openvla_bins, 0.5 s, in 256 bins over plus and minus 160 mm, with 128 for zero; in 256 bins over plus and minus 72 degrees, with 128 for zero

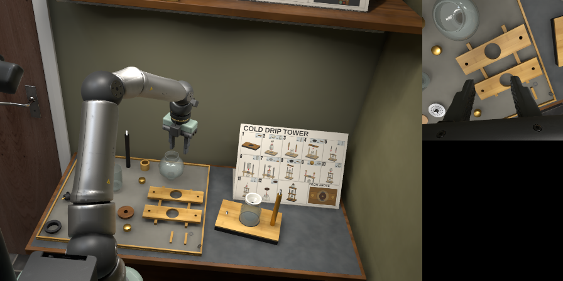R -113 26 1446, -8 80 59, 91 31 -29, 44. Base. Camera 1910, 8 -81 -59

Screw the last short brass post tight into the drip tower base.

80 116 140 131 102 108 96 128 128 128
